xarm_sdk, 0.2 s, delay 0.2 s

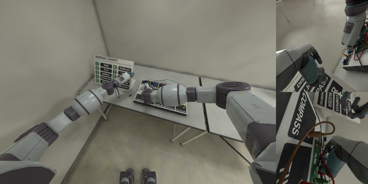R 732 -145 57, 48 -66 -58, 84 54 8, 0, tips 21 44 133, 27 69 137, 9 56 79. L 789 73 152, 76 -30 -58, -28 65 -70, 6, tips 24 -39 133, 27 -77 135, 9 -54 93. Base. Head 0 51. Camera 131 0 740, 63 0 -77, 0 -100 0
right.set_servo_cartesian([732.2, -145.0, 57.2, 172.3, 54.3, 116.3])
right.set_gripper_position(0)
right.move_thumb(21.1, 44.2, 133.0)
right.move_index(27.0, 68.7, 137.3)
right.move_middle(8.9, 56.0, 79.0)
left.set_servo_cartesian([789.0, 73.2, 152.1, -129.6, 24.3, -130.1])
left.set_gripper_position(44)
left.move_thumb(24.0, -39.3, 133.2)
left.move_index(26.7, -77.2, 135.3)
left.move_middle(8.8, -54.5, 93.1)
base.move(0.0, 0.0, 0.0)
head.move(0.0, 50.9)

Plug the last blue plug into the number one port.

right.set_servo_cartesian([732.4, -145.1, 56.0, 172.7, 54.3, 116.6])
right.set_gripper_position(1)
right.move_thumb(26.8, 62.2, 123.4)
right.move_index(31.3, 49.2, 124.5)
right.move_middle(9.0, 55.4, 78.4)
left.set_servo_cartesian([790.7, 73.1, 152.6, -129.6, 24.3, -130.1])
left.set_gripper_position(46)
left.move_thumb(23.9, -38.4, 132.9)
left.move_index(26.4, -77.8, 136.1)
left.move_middle(8.8, -54.5, 93.2)
base.move(0.1, 0.0, 0.0)
head.move(-0.1, 50.7)
